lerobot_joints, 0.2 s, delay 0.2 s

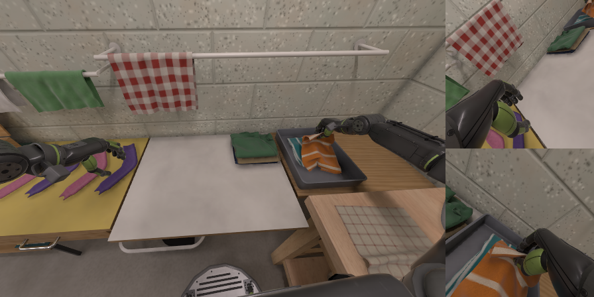R joints 74 72 -84 70 85 -31 5, 582 -544 119, 20 -2 -98, 98 -8 20, 0, tips 17 43 122, 21 58 126, 4 58 125, -12 52 122, -28 54 109. L joints 65 85 -62 124 78 -46 15, 449 288 213, 19 -9 -98, -87 45 -21, 46, tips 14 -17 124, 21 -77 125, 4 -77 126, -13 -78 122, -28 -80 109. Torso joints 435. Base. Head -8 45. Camera 103 -12 587, 70 -10 -71, -14 -99 0
{"right_j1.pos": 74.0, "right_j2.pos": 72.2, "right_j3.pos": -83.9, "right_j4.pos": 70.2, "right_j5.pos": 84.6, "right_j6.pos": -31.4, "right_j7.pos": 4.9, "right_grip.pos": 0, "right_thumb_x.pos": 17.2, "right_thumb_y.pos": 43.3, "right_thumb_z.pos": 122.3, "right_index_x.pos": 20.8, "right_index_y.pos": 58.4, "right_index_z.pos": 126.0, "right_middle_x.pos": 4.5, "right_middle_y.pos": 57.6, "right_middle_z.pos": 125.5, "right_ring_x.pos": -12.1, "right_ring_y.pos": 51.5, "right_ring_z.pos": 122.0, "right_little_x.pos": -27.9, "right_little_y.pos": 53.5, "right_little_z.pos": 109.4, "left_j1.pos": 65.4, "left_j2.pos": 84.7, "left_j3.pos": -62.1, "left_j4.pos": 123.8, "left_j5.pos": 78.1, "left_j6.pos": -46.2, "left_j7.pos": 15.4, "left_grip.pos": 48, "left_thumb_x.pos": 14.5, "left_thumb_y.pos": -16.5, "left_thumb_z.pos": 124.1, "left_index_x.pos": 21.2, "left_index_y.pos": -77.1, "left_index_z.pos": 125.3, "left_middle_x.pos": 3.8, "left_middle_y.pos": -77.2, "left_middle_z.pos": 125.6, "left_ring_x.pos": -12.6, "left_ring_y.pos": -77.7, "left_ring_z.pos": 121.5, "left_little_x.pos": -27.6, "left_little_y.pos": -80.1, "left_little_z.pos": 109.5, "t1.pos": 435.1, "forward.pos": 0.0, "left.pos": 0.0, "turn_left.pos": 0.0, "pan.pos": -8.0, "tilt.pos": 45.0}

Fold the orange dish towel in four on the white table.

{"right_j1.pos": 77.1, "right_j2.pos": 80.7, "right_j3.pos": -81.3, "right_j4.pos": 82.7, "right_j5.pos": 80.1, "right_j6.pos": -36.6, "right_j7.pos": 11.3, "right_grip.pos": 0, "right_thumb_x.pos": 18.1, "right_thumb_y.pos": 59.4, "right_thumb_z.pos": 115.1, "right_index_x.pos": 20.0, "right_index_y.pos": 43.5, "right_index_z.pos": 120.1, "right_middle_x.pos": 4.7, "right_middle_y.pos": 50.7, "right_middle_z.pos": 122.3, "right_ring_x.pos": -12.0, "right_ring_y.pos": 51.5, "right_ring_z.pos": 122.0, "right_little_x.pos": -27.9, "right_little_y.pos": 53.5, "right_little_z.pos": 109.4, "left_j1.pos": 65.4, "left_j2.pos": 84.6, "left_j3.pos": -62.1, "left_j4.pos": 123.8, "left_j5.pos": 78.0, "left_j6.pos": -46.2, "left_j7.pos": 15.4, "left_grip.pos": 48, "left_thumb_x.pos": 14.7, "left_thumb_y.pos": -17.0, "left_thumb_z.pos": 124.2, "left_index_x.pos": 21.1, "left_index_y.pos": -77.2, "left_index_z.pos": 125.3, "left_middle_x.pos": 4.5, "left_middle_y.pos": -77.1, "left_middle_z.pos": 125.6, "left_ring_x.pos": -12.6, "left_ring_y.pos": -77.4, "left_ring_z.pos": 121.6, "left_little_x.pos": -27.5, "left_little_y.pos": -79.9, "left_little_z.pos": 108.7, "t1.pos": 435.1, "forward.pos": 0.0, "left.pos": 0.1, "turn_left.pos": 0.0, "pan.pos": -8.1, "tilt.pos": 45.0}
